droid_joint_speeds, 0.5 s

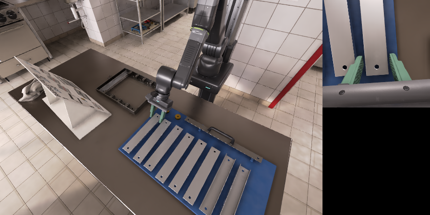R joints -2 41 98 -6 19 10, 595 -50 906, 37 -2 -93, -4 -100 0, 48. Torso joints 480. Base. Camera 923 223 1510, -51 -37 -78, -57 82 -2

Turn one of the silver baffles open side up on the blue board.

[0.00, 0.00, 0.00, 0.00, 0.00, 0.00, 1.00, 0.000, 0.000, 0.000, 0.000]
